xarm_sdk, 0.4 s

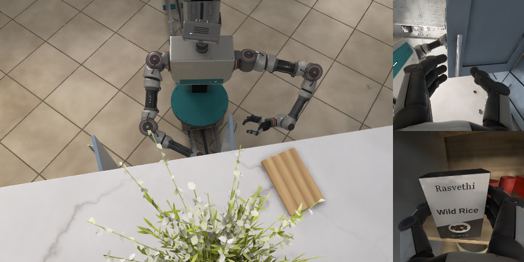R 808 13 116, 97 25 0, 25 -97 0, 94, tips 0 -59 145, 23 53 146, 0 53 146, -23 53 146. L 378 272 157, 20 -97 13, 98 21 0, 46, tips 0 33 145, 23 -30 147, 0 -31 147, -23 -31 147. Base. Camera 1136 -69 1790, -41 2 -91, 3 100 1
right.set_servo_cartesian([807.8, 13.3, 116.2, 148.5, -89.8, 45.9])
right.set_gripper_position(636)
right.move_thumb(0.0, -58.8, 144.8)
right.move_index(23.0, 53.2, 146.2)
right.move_middle(0.0, 53.2, 146.4)
right.move_ring(-23.0, 53.3, 146.4)
left.set_servo_cartesian([377.6, 271.6, 157.5, 0.4, 82.3, -77.7])
left.set_gripper_position(310)
left.move_thumb(0.0, 32.7, 145.1)
left.move_index(23.0, -30.5, 146.5)
left.move_middle(0.0, -31.0, 146.8)
left.move_ring(-23.0, -30.5, 146.6)
base.move(0.0, 0.0, 0.0)

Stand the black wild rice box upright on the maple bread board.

right.set_servo_cartesian([738.3, -3.2, 119.7, 154.5, -89.9, 40.0])
right.set_gripper_position(535)
right.move_thumb(0.0, -44.1, 146.6)
right.move_index(23.0, 43.8, 146.3)
right.move_middle(0.0, 43.8, 146.6)
right.move_ring(-23.0, 45.0, 146.6)
left.set_servo_cartesian([377.5, 271.3, 157.7, 0.7, 82.3, -77.5])
left.set_gripper_position(315)
left.move_thumb(0.0, 33.3, 144.4)
left.move_index(23.0, -30.5, 146.6)
left.move_middle(0.0, -30.5, 146.8)
left.move_ring(-23.0, -30.5, 146.7)
